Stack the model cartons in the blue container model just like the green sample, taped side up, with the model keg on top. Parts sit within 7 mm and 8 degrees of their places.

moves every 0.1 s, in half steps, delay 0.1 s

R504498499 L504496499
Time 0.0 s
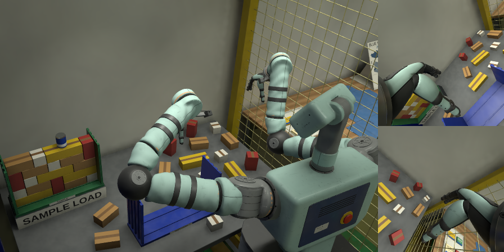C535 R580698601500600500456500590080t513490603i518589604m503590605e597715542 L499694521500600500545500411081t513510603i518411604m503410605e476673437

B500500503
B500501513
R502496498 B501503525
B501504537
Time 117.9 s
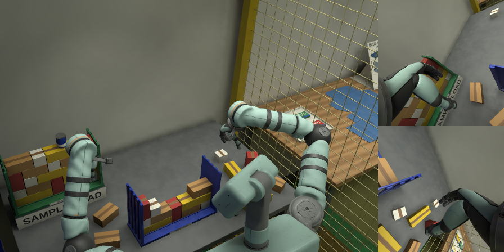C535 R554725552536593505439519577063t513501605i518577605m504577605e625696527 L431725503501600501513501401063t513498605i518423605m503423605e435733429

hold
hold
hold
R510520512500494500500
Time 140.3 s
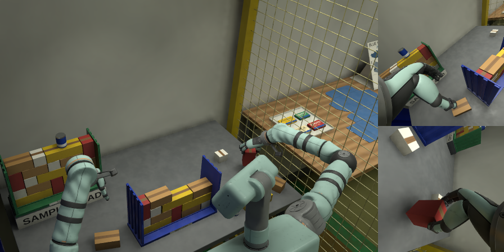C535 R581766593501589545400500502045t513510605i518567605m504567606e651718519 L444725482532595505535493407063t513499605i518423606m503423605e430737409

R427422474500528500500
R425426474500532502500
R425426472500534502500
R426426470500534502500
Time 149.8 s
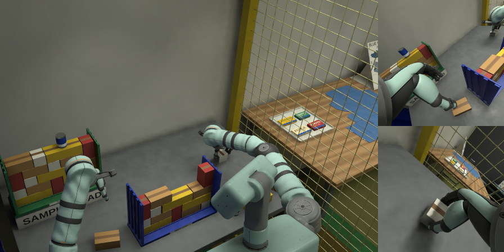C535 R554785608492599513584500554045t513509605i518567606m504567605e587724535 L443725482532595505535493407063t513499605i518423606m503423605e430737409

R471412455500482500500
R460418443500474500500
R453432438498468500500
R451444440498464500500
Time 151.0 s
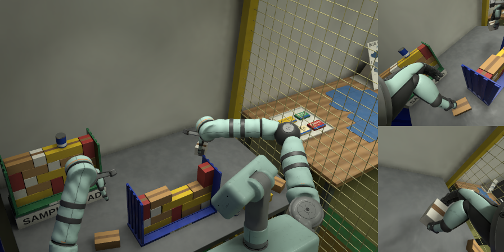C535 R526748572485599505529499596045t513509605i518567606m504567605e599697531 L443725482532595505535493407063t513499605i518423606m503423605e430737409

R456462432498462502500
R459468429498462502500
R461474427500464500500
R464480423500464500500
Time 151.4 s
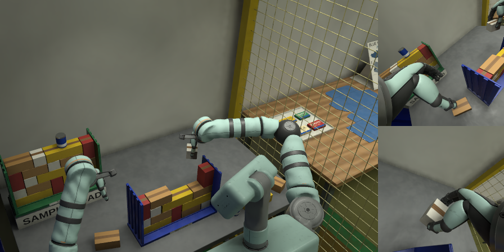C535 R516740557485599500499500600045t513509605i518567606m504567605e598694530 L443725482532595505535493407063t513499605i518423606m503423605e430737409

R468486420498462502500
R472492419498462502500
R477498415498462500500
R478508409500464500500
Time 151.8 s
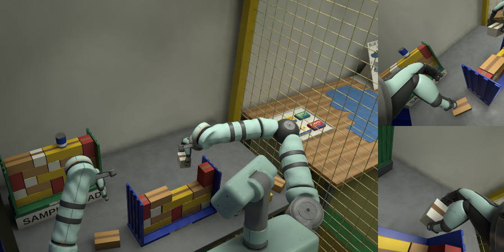C535 R508738540485599496471500596045t513509605i518567606m504567605e596693529 L443725482532595505535493407063t513499605i518423606m503423605e430737409

R478520407500468500500
R482534422498478500500
R489544444498486502500
R495544467
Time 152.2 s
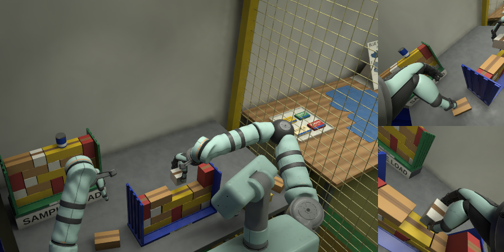C535 R503743520487599493450499586045t513509605i518567606m504567605e592694529 L443725482532595505535493407063t513499605i518423606m503423605e430737409

R500534486498498500500
R503518494
hold
hold
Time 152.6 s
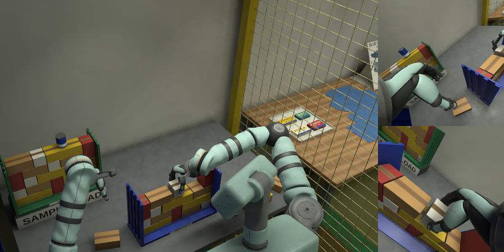C535 R502751516487599492447500585045t513509605i518567606m504567605e589698530 L443725482532595505535493407063t513499605i518423606m503423605e430737409

hold
R498504500500498500500
R494512497502496500500
R494510497
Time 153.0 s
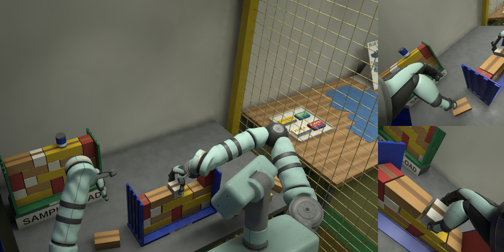C535 R502752516487599492446500584045t513509605i518567606m504567605e588698530 L443725482532595505535493407063t513499605i518423606m503423605e430737409

R498506498t501514498i499492499m500495499
R500504498t500505500i500497500m500498500
Rt500499500i500501500m500501500e498498500
Rt500499500
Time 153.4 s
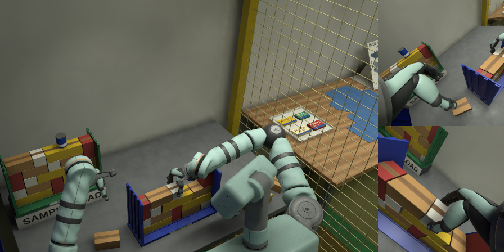C535 R501754515487599492446500584046t513508605i517567606m504567606e587700530 L443725482532595505535493407063t513499605i518423606m503423605e430737409

Rt500498500i500502500m500502500
R504498501t500498500i500502500m500503500
Rt500495500i500507500m500507500
Rt500494500i500508500m500507500
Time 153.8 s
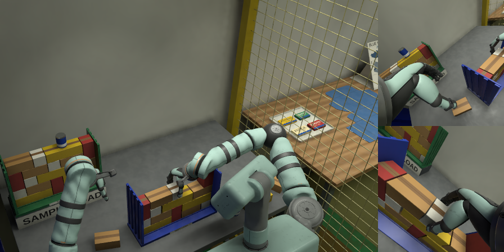C535 R501754516487599492446500584051t513506605i518569606m504570606e587699530 L443725482532595505535493407063t513499605i518423606m503423605e430737409

Rt500496500i500506500
Rt500499500
R502482498
R502454498
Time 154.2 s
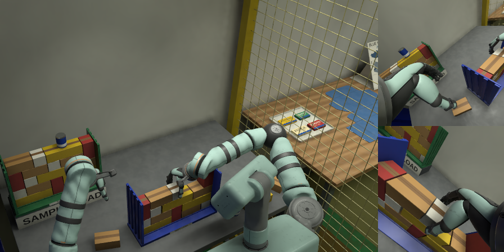C535 R501753516487599492446500584061t513502605i518576606m504576606e587699530 L443725482532595505535493407063t513499605i518423606m503423605e430737409

R514432502500502500500
R535424510500504500500
R558428519500508500500
R576436528500514498500
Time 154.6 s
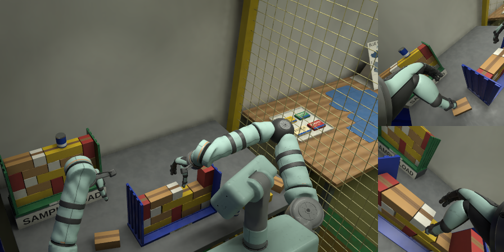C535 R505739517487599493448499585061t513502605i518576606m504576606e592692528 L443725482532595505535493407063t513499605i518423606m503423605e430737409

R588446534499520496500
R593456537499526496500
R595472539499530494500
R597488542501532494500
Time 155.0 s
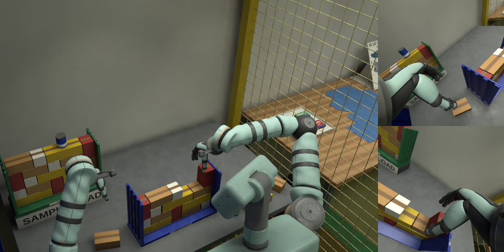C535 R525729526487599494463501593061t513502605i518576606m504576606e610686526 L443725482532595505535493407063t513499605i518423606m503423605e430737409

R597506542501532494500
R597520542499532494500
R597530542499532494500
R595536541499534494500
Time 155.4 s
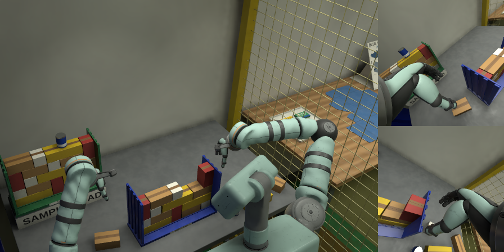C535 R545732535490599496486502599061t513502605i518576606m504576606e626687522 L443725482532595505535493407063t513499605i518423606m503423605e430737409

R591542539499534494500
R591546539501534492500
R589548538501532492500
R587548538501532494500
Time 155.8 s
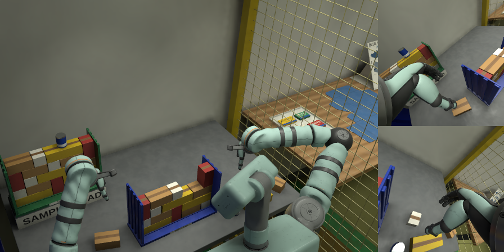C535 R565741545493600498511502599061t513502605i518576606m504576606e640693519 L443725482532595505535493407063t513499605i518423606m503423605e430737409

R587550538501534494500
R587554538501534494500
R585556538501532494500
R583556536499532494500
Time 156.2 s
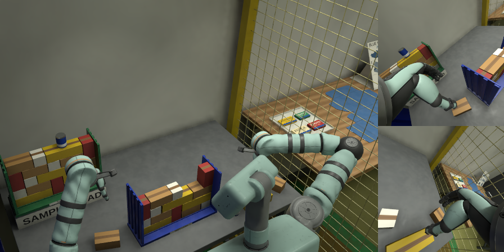C535 R584753554496600500535502594061t513502605i518576606m504576606e649699515 L443725482532595505535493407063t513499605i518423606m503423605e430737409

R581556535501530496500
R580558535501524496500
R572558532501518496500
R561554526503512496500
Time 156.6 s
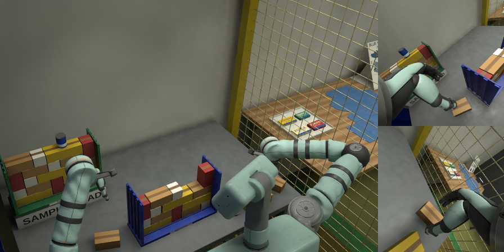C535 R601766562499600499553501584061t513502605i518576606m504576606e655703511 L444725482532595505535493407063t513499605i518423606m503423605e430737409

R544548517502506498500
R525538508
R514524504500502500500
hold
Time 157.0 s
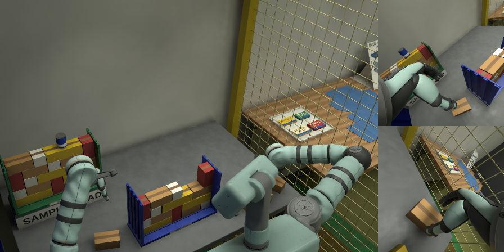C535 R610777566500600500557500582061t513502605i518576606m504576606e656705511 L444725482532595505535493407063t513499605i518423606m503423605e430737409

R500500498
hold
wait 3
R498496498
hold
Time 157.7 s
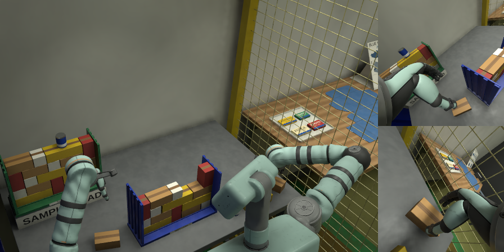C535 R610777566500600500557500582061t513502605i518576606m504576606e656705511 L444725482532595505535493407063t513499605i518423606m503423605e430737409

hold
hold
R500512498
R500530498t500501500i500499500m500497500
R500536500t500507500i500494500m500492500
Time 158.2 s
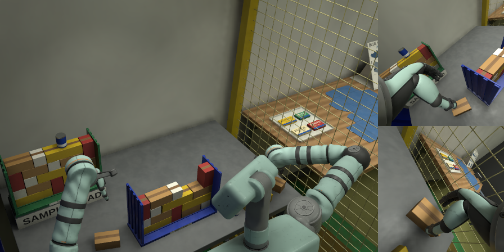C535 R609779566500600500557500582061t513502605i518576606m504576606e656706511 L444725482532595505535493407063t513499605i518423606m503423605e430737409

R500532500t500511500i500490500m500488500
R500522498t500511500i500490500m500488500
R503514496t500510500i500490500m500491500
R501506496t500499499i500500499m500499499
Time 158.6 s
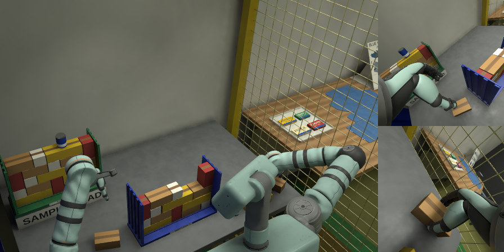C535 R609786567500600500557500582047t513509605i518568606m504568606e654707514 L443725482532595505535493407063t513499605i518423606m503423605e430737409

Rt500506499i500497499m500497498
Rt500513499i500493499m500495498
Rt501517498i500490499m500494499
R500494498
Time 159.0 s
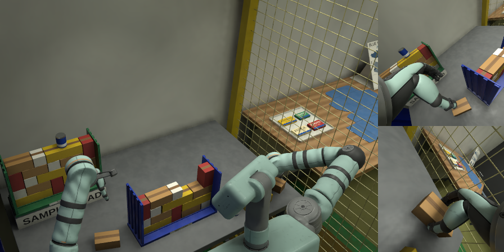C535 R609787566500600500558500582046t513508604i518567605m504567605e654708514 L444725482532595505535493407063t513499605i518423606m503423605e430737409

R497470495t501518498i500489499m500492499
R489440492500498500500
R473420481502492500500
R456412471500486500500
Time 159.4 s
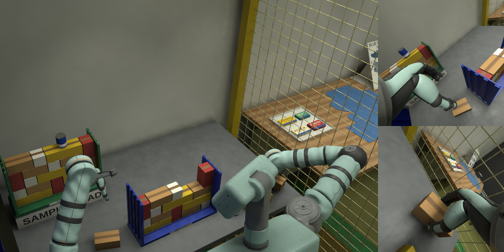C535 R608781566500600500557500582045t513509604i518567605m504567605e655706512 L444725482532595505535493407063t513499605i518423606m503423605e430737409

R445412465500478498500
R439416462500472500500
R436420459498468500500
R434422459498466500500e485476506
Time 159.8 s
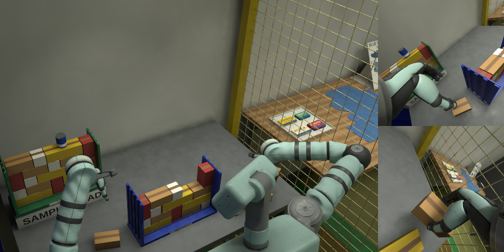C535 R597762559500600501543499590045t513509604i518566605m504567605e656703510 L443725482532595505535493407063t513499605i518423606m503423605e430737409

R434424459500464500500
R430424456500464500500
R428428454500464500500
R426432456498464500500
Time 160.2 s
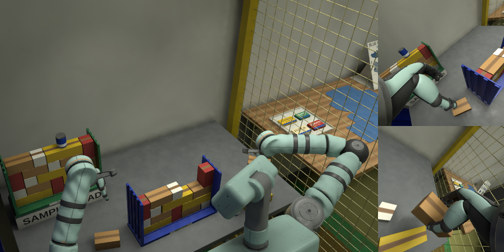C535 R582746550500600501518499598045t513509605i518566605m504567605e652698512 L443725482532595505535493407063t513499605i518423606m503423605e430737409

R422436455498464500500
R418438455500464502500
R416446454500464502500
R412454454500464502500
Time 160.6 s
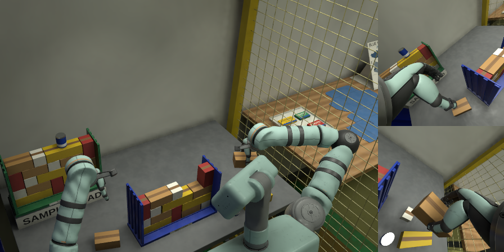C535 R565732540501600501491500600045t513509605i518566605m504567605e643691516 L443725482532595505535493407063t513499605i518423606m503423605e430737409

R408462453500464502500
R406472455498464500500
R404482454498466500500
R402492456500470502500
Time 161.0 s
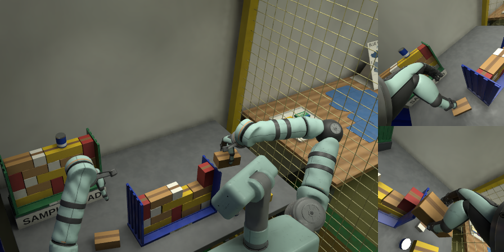C535 R545725530501600500464500593045t513509605i518566605m504567605e627685520 L443725482532595505535493407063t513499605i518423606m503423605e430737409

R401502460499476504500
R402510464499484504500
R417522475500492502500
R439534490
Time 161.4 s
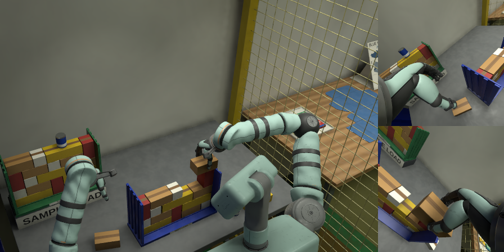C535 R523725521501600500448501585045t513509605i518566605m504567605e607682523 L443725482532595505535493407063t513499605i518423606m503423605e430737409

R464550508
R485560518
R497552516
R501538506
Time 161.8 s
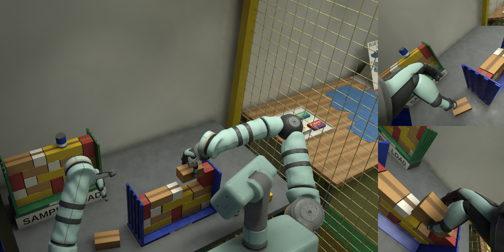C535 R514736522501600500447501585045t513509605i518566605m504567605e597687526 L443725482532595505535493407063t513499605i518423606m503423605e430737409

R502520500
hold
hold
hold
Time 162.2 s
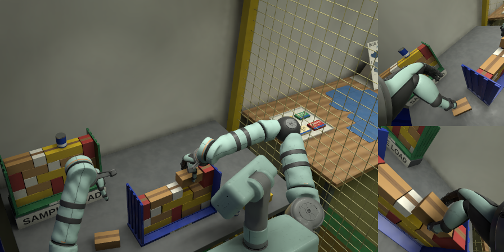C535 R514742523500600500447500585045t513509605i518566605m504567605e597689528 L443725482532595505535493407063t513499605i518423606m503423605e430737409

hold
hold
R504496501
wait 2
R504498499
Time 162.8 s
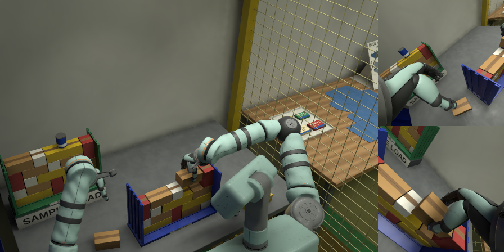C535 R514742523500600500447500585045t513509605i518566605m504567605e597690528 L443725482532595505535493407063t513499605i518423606m503423605e430737409

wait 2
R509498506500498500500
R515502510
R511506508
R506512503
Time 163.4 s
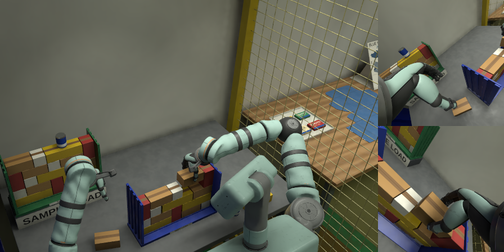C535 R515742524500600500446500584045t513509605i518566605m504567605e599690528 L443725482532595505535493407063t513499605i518423606m503423605e430737409

R502520498
R500526498
R502534498
R502540498
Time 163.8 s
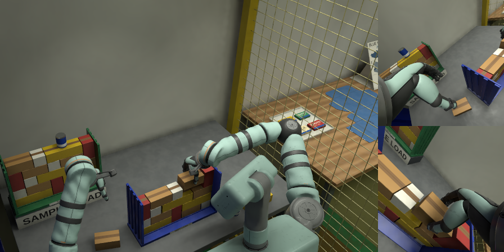C535 R515747525500600500446500584045t513509605i518566605m504567605e598693529 L443725482532595505535493407063t513499605i518423606m503423605e430737409

R502528498
R502512498t502514499i499492499m500494499
R502504498t501505500i500497500m500498500
Rt500499500i500501500m500501500
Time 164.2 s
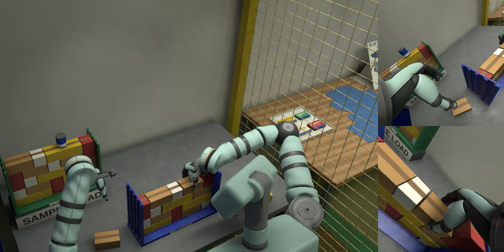C535 R515754525501600500446500584045t513509605i518566605m504567605e597696531 L443725482532595505535493407063t513499605i518423606m503423605e430737409

Rt499499500m500502500
Rt499498500i500502500m500502500
Rt500498500i500502500m500503500
Rt500495500i500507500m500506500
Rt500494500i500508500m500508500
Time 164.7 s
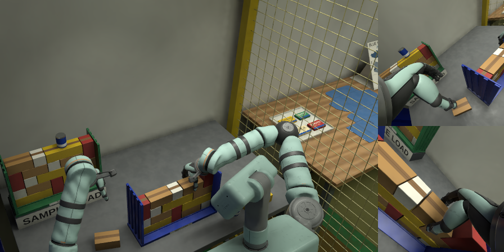C535 R515754525500600500446500584051t513506605i518569606m504570606e597696531 L443725482532595505535493407063t513499605i518423606m503423605e430737409

Rt500497500
R504496499
R504474499
R502444498 L502498498t500499500
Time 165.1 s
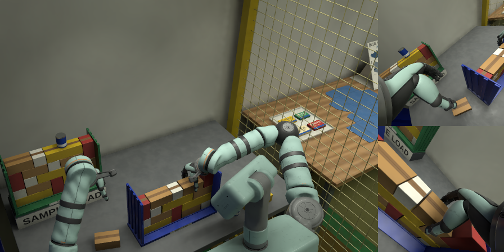C535 R515753525501600500446501584062t513502605i518576606m504577606e597696531 L443725482532595505535493407063t513499605i518423606m503423605e430737409

R508420501 L502518498t500497500i500501500m500501500
R519408505498498500500 L502546498500502502500t500499500i500500499
R545418511496498501500 L502572500501506506500i500501500e516572501
R570436519494500501500 L500590502502508511500e526592504
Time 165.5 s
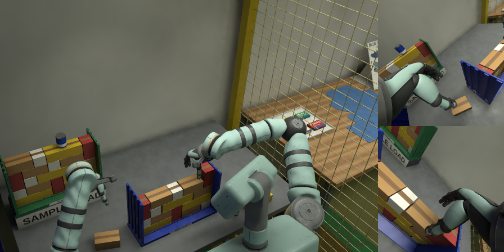C535 R520734526500600498446501584062t513502605i518577606m504577606e606688527 L443735482530595505533494406061t513497605i518423605m503424605e431746408

R589454526492500501500 L502596502500508512500e534596501
R601468530490500500500 L502596500500510514500e542594501
R604478535490500498500 L502594500502510514500m500499500e549594500
R600484536492498499500 L500594500502510512500e555590501
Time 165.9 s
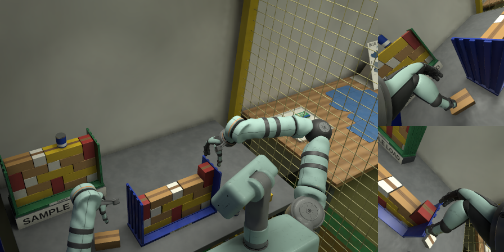C535 R538727532499600492445506584062t513502605i518577606m504577606e623689525 L442755482522597504528498404061t513497605i518424606m503424605e438762408

R590488533492498499500 L500584500500508510500e555576501
R578492529494500499500 L500570500499506508500e551560500
R561494524 L500554500
R542494517 L500538498500500502500
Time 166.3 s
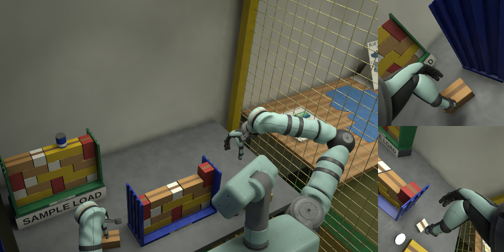C535 R557725540499599487444510583062t513502605i518577606m504577606e644695517 L442774483516599503522499402061t513497605i518424606m503423605e451781407

R523496508 L500520498502500502500
L500506498
hold
R500496498
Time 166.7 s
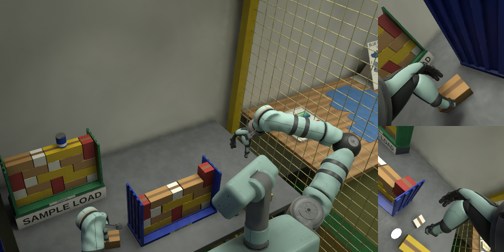C535 R560725541499599487445510583062t513502605i518577606m504577606e646695515 L442777482515599504522500402061t513497605i518424606m503423605e453784407

hold
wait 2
R499498496 L500494498
hold
hold
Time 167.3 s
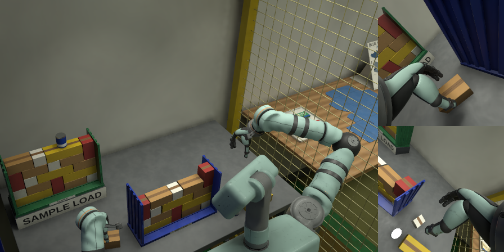C535 R560725541499599488445510583062t513502605i518577606m504577606e646695516 L442777483515599504522500402061t513497605i518424606m503423605e453784407

hold
L502514498
L502530498t500498500i500501500m500503500
L500536498t500492500i500507500m500508500e530526503
L500534498t500489500i500511500m500512500e528524502
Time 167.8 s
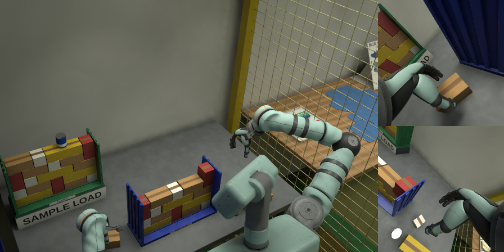C535 R560725541499599488445510583062t513502605i518577606m504577606e646695516 L442781483515599504522500402061t513497605i518424606m503424605e456786406

L502524498t500489500i500511500m500512500e520514501
L500514498t500490500i500511500m500509500
L500506498t500497500i500501500m500500499
Lt500490499i499504499m500502499
